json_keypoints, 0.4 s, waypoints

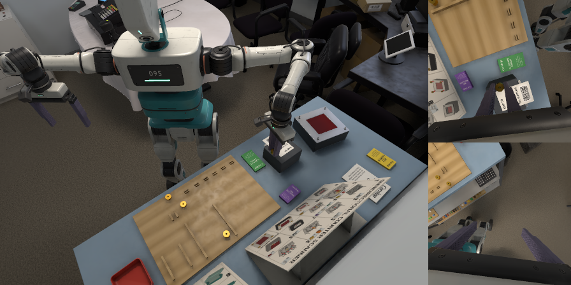R 329 -304 306, 0 0 -100, -1 -100 0, 128. L 294 456 117, 0 -1 -100, -87 -49 0, 24. Base. Camera 905 325 930, -62 -11 -78, -8 99 -7
{"right": {"points": [329.0, -303.7, 425.9, 329.9, -230.1, 305.7, 328.6, -378.1, 306.1]}, "left": {"points": [293.9, 456.9, 237.4, 274.9, 445.1, 117.4, 313.3, 466.5, 117.3]}, "base": [0.0, 0.0, 0.000]}

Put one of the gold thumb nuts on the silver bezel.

{"right": {"points": [329.2, -303.5, 426.3, 330.1, -230.0, 306.0, 328.8, -378.0, 306.7]}, "left": {"points": [240.4, 565.7, 237.9, 230.4, 553.7, 117.9, 249.4, 578.7, 117.9]}}
